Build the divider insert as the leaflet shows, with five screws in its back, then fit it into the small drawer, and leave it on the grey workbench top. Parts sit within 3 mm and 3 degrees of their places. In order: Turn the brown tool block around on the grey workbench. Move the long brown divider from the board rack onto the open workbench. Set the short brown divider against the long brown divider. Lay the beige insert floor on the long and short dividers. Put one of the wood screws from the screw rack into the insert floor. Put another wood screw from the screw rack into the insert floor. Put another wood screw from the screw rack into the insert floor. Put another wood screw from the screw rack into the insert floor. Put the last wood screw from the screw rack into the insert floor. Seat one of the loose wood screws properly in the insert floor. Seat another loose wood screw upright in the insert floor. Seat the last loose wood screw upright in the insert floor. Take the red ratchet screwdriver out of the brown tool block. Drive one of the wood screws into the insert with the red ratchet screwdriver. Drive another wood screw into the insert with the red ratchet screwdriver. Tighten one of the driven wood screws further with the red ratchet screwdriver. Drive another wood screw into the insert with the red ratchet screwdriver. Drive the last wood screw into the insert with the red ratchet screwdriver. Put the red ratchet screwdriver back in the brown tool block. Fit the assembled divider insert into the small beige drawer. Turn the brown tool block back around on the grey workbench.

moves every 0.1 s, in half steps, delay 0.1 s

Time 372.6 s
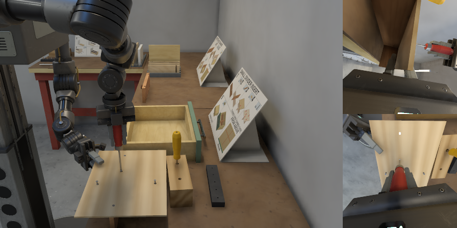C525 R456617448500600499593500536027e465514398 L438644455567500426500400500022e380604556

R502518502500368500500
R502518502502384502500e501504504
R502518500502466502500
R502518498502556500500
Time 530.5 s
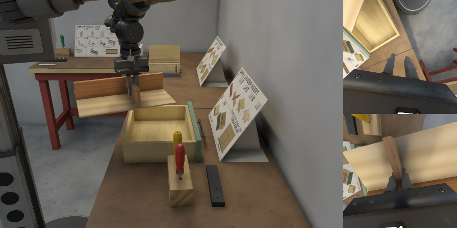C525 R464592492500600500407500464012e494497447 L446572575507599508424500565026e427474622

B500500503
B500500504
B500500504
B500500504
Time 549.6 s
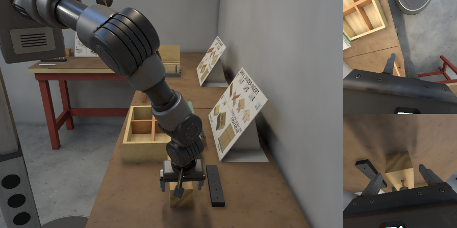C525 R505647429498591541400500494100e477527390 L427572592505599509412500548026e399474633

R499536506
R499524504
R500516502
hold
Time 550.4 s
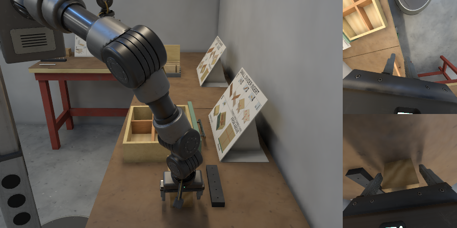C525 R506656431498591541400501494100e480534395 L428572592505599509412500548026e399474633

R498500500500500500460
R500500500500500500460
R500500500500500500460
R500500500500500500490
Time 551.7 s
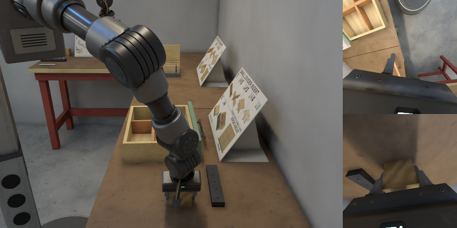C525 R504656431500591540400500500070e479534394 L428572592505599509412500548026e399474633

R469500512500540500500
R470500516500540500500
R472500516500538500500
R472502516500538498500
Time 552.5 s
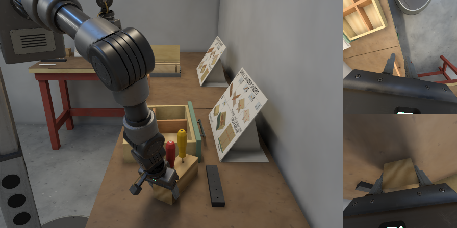C525 R493656437522592534415500553070e474534389 L427572592505599509412500548026e399474633

R479500523500538498500
R477500525500538498500
R478500527500538498500
R478500529500538498500
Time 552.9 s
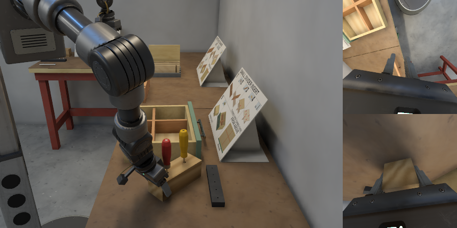C525 R488656442530592527432500574070e474537390 L427572592505599509412500548026e399474633

R480500531502538498500e509526523
R484500532502538498500
R487500536500538498500
R489500536500536498500
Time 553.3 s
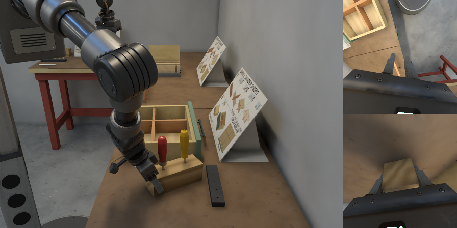C525 R484656448536591518455500589070e475542394 L427572592505599509412500548026e399474633

R489502534500536498500
R489502534500538498500
R491502534500538498500
R492502531500534498500
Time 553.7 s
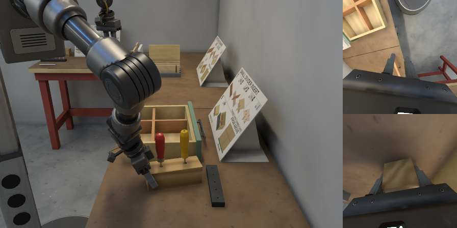C525 R482656454540591508480500598070e477548399 L427572592505599509412500548026e399474633

R492502529500528498500
R495500521500520498500e508522525
R498500512500512498500e506512517
hold
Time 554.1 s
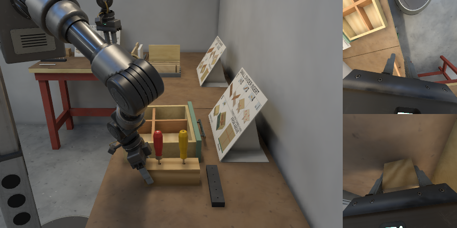C525 R480656459541591500499500600070e478553405 L427572592505599509412500548026e399474633

R500500502500500500532
hold
hold
R500500500500500500500
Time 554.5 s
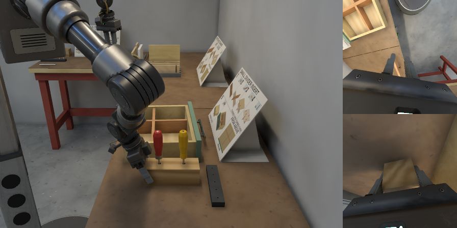C525 R480656459541591500500500600079e478554406 L427572592505599509412500548026e399474633

hold
hold
hold
hold
R492468501
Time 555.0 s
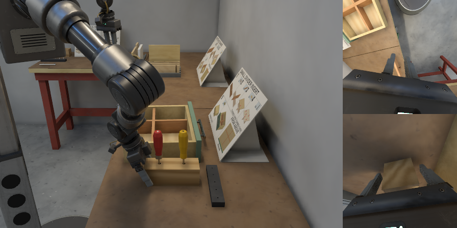C525 R480656459541591500500500600102e478554406 L427572592505599509412500548026e399474633

R484438504
R480424503500498500500
R480430501
R484428488498492500500
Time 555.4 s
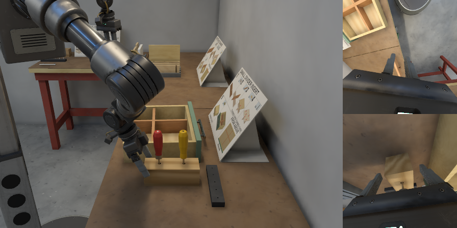C525 R477645460541591500499500600102e478551403 L427572592505599509412500548026e399474633

R490424473498482500500
R492424457498474500500
R495426450500468500500
R499424448502466500500
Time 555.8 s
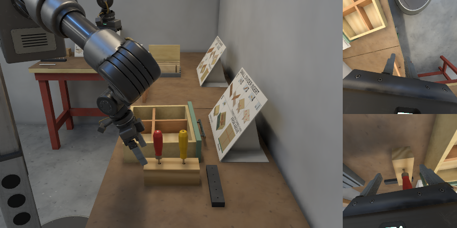C525 R475630455540592505486501599102e476542395 L428572592505599509412500548026e399474633

R503420447502464498500
R504422453502464498500
R503442463500470498500
R502462473500480500500
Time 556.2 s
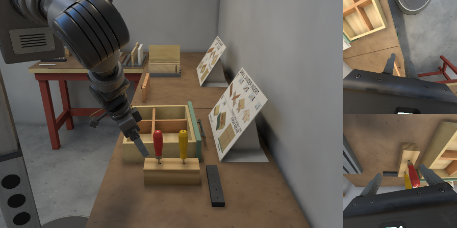C525 R475615444538591515463501593102e465519378 L427572592505599509412500548026e399474633

hold
R501494494
R500500498
hold
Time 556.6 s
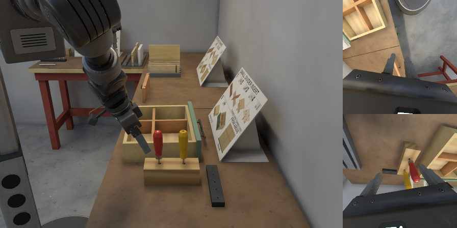C525 R475612441537591517457501590102e462509375 L427572592505599509412500547026e399474633

hold
hold
hold
hold
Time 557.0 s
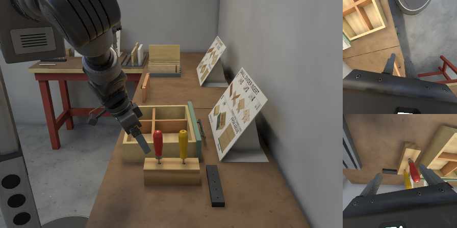C525 R475612441537591517458501591102e462509375 L427572592505599509412500548026e399474633

hold
hold
hold
hold
hold
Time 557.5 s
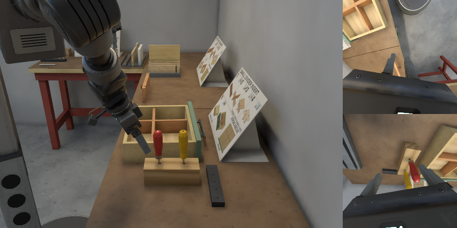C525 R475612441537591517458501591102e462509375 L427572592505599509412500548026e399474633

hold
hold
hold
hold
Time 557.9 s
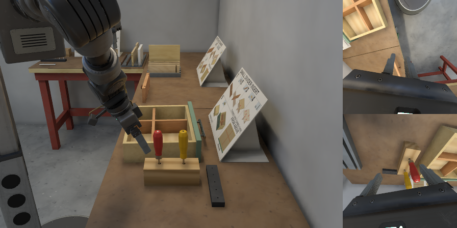C525 R475612441537591517458501591102e462509375 L427572592505599509412500548026e399474633

done
